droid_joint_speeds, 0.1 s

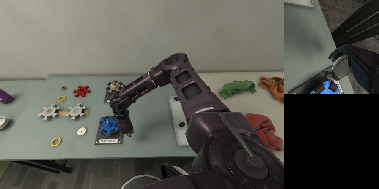R joints 82 33 -120 100 -83 62 62, 393 -111 89, 31 6 -95, -95 2 -31, 37, tips 13 14 105, 20 64 106, 5 64 105, -9 34 55, -18 33 50. Torso joints 752. Base. Head -31 50. Camera 117 -42 689, 55 -33 -77, -51 -86 0

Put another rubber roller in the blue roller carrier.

[0.06, 0.73, -0.12, 0.39, -0.02, 0.03, -0.06, 0.55, 0.000, 0.000, 0.000, 0.000, 0.000, 0.000, 0.000, 0.000, 0.000, 0.000, 0.000, 0.000, 0.000, 0.000, 0.000, 0.000, 0.000, 0.000, 0.00, 0.00, 0.00]
